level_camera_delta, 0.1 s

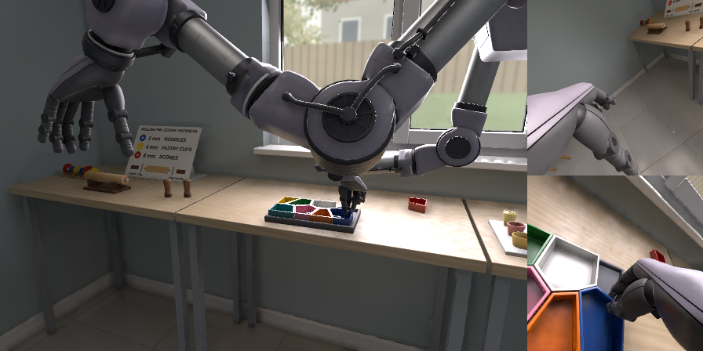R 279 388 1099, -6 99 -10, 65 11 75, 2, tips 15 39 125, 21 57 125, 5 55 125, -12 43 56, -28 40 51. L -256 77 530, 0 100 0, 88 0 -47, 96, tips 15 12 123, 26 -105 124, 5 -106 125, -16 -106 122, -40 -102 103. Base. Camera 429, 0 23 97, 100 1 0

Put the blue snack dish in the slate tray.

R500500500500500500502t500498500i500502500m500502500r500500500l500500500 L500500500 B500500500
